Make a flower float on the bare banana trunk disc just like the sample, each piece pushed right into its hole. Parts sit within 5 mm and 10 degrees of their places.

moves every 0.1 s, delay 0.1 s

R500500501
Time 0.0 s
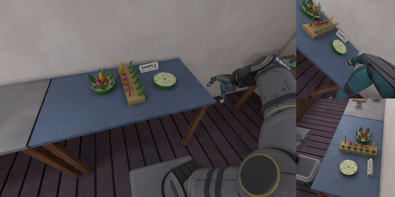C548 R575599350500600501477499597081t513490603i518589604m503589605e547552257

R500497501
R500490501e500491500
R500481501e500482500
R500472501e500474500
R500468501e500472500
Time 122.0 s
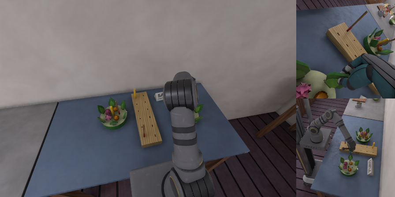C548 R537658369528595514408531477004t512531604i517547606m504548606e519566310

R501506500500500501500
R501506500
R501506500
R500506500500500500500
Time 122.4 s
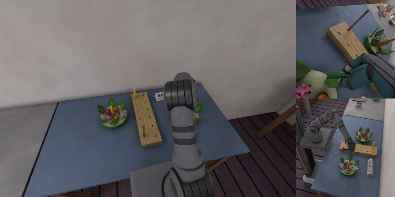C548 R537660369528595514407530477004t512531604i517547606m504547605e520567311

R500507499
R499507499
R500507499
R500505500
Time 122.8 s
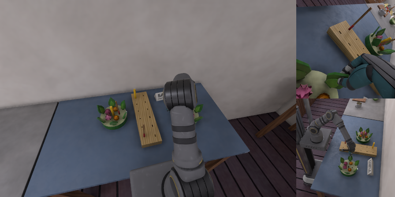C548 R537663368528595513408530477004t512531604i517547606m504547605e520568311

hold
R500501500
hold
hold
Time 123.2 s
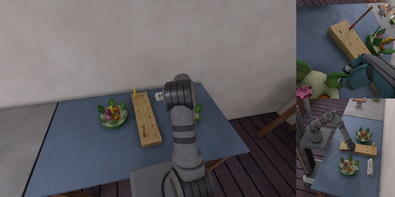C548 R537663368528595514408530477004t512531604i517547606m504547605e520568312

Rt501506498i500496498m500498499
R501500501t500501500i500499500m500499500
R501499501t500499500i500501500m500501500
R501498501t500499500i500502500m500502500
R499494500t500498500i500502500m500503500
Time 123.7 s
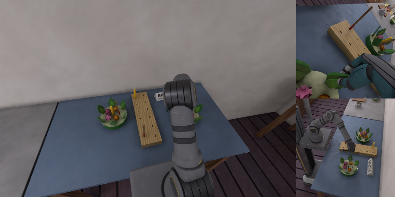C548 R537663368528595514408530477006t512529605i517548606m503548606e520568312

R496488500t500498500i500503500m500503500
R489478501500501500500t500493500i500508500m500507500
R481472504499503501500t500489500i500512500m500511500
R468470513499509503500
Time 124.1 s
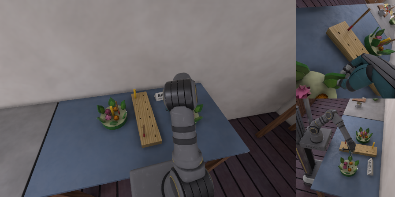C548 R535659369528595514407530477016t512525605i517553606m503553606e519566309

R458474522498515505500
R450479530498519507500i500502500e486508505
R448484535498521508500
R448488537498522508500
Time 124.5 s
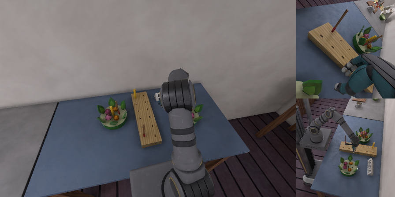C548 R522651376524597507403525492031t512518605i517561606m503561606e515567309

R448491538499522508500
R448494538500522508500
R447495539500522509500
R448495539501522509500
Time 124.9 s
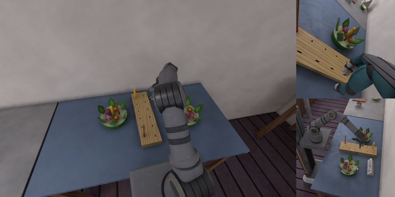C548 R504648387517599500403517516032t512517605i517561606m503561606e511573314

R449495540501523509500
R450496539502523508500
R451499537503523508500
R454502534503521508500
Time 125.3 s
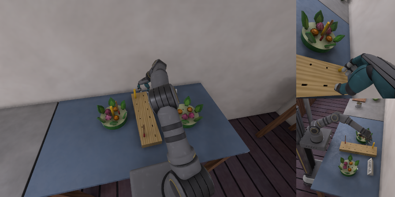C548 R487646400508600498409508541032t512517605i517561606m503561606e507581318

R459505529503519507500
R470508523503514505500
R481509516503509503500
R491507509502505502500
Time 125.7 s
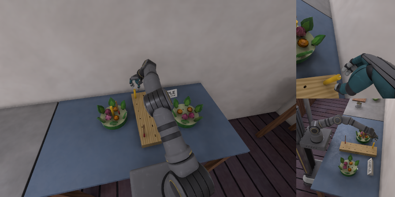C548 R474648409501600499419501558032t512517605i517561606m503561606e504588321

R497504504
hold
hold
hold
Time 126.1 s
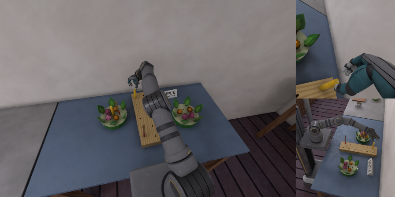C548 R472649411500600500420499561032t512517605i517561606m503561606e504589321

hold
R502505500
R502512500
R503523500
R502530500e496512503
